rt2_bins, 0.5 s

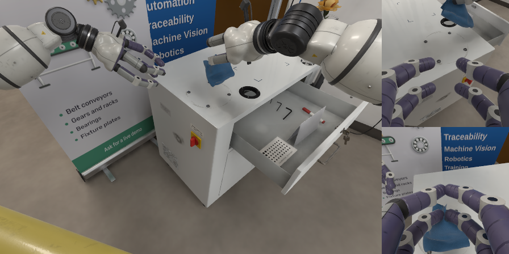R 889 138 1067, 62 62 -48, 71 -70 0, 0, tips 29 -10 235, 29 10 236, -29 11 236, -29 -15 236. L 805 366 981, 35 -74 -58, -90 -43 0, 40, tips 29 33 235, 29 -33 234, -29 -33 234, -29 33 235. Camera 149 23 1403, 67 20 -71, 29 -96 0

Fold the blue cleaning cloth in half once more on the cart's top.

0 126 133 146 136 121 127 255 128 128 128 128 128 128 128 128 128 128 128 128 128 128 128 128 128 128 204 128 128 128 128 128 128 128 128 128 128 128 128
